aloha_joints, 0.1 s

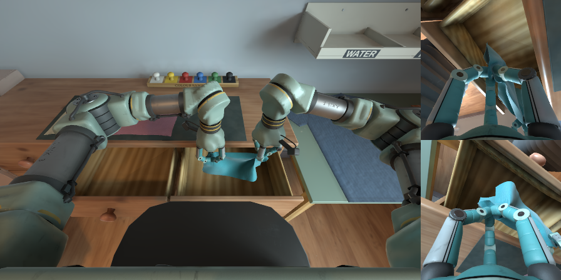R joints 77 40 -77 118 -140 128 123, 418 -179 923, -5 -5 -100, 2 100 -5, 0, tips 0 -5 141, 7 3 143, -8 2 143. L joints 79 14 -84 105 -136 118 51, 416 -1 905, -6 0 -100, 100 0 -6, 0, tips 0 11 143, 5 -4 142, -5 -4 142. Torso joints 360. Base. Head 0 50. Camera 103 -1 1389, 63 0 -77, 0 -100 0
[1.385, 0.247, -1.468, 1.839, -2.366, 2.054, 0.891, 0.00, 0.000, 0.011, 0.143, 0.005, -0.004, 0.142, -0.005, -0.004, 0.142, 1.345, 0.691, -1.348, 2.064, -2.448, 2.232, 2.142, 0.00, 0.000, -0.005, 0.141, 0.007, 0.003, 0.143, -0.008, 0.002, 0.143, 0.360, 0.000, 0.000, 0.000, 0.000, 0.880]

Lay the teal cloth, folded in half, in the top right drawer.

[1.294, 0.242, -1.509, 1.805, -2.400, 1.992, 0.898, 0.01, 0.000, -0.002, 0.136, -0.011, 0.006, 0.129, 0.011, 0.006, 0.130, 1.241, 0.694, -1.374, 2.039, -2.488, 2.161, 2.152, 0.03, 0.000, 0.004, 0.135, -0.012, -0.007, 0.130, 0.011, -0.006, 0.130, 0.360, 0.000, 0.000, 0.000, 0.001, 0.880]
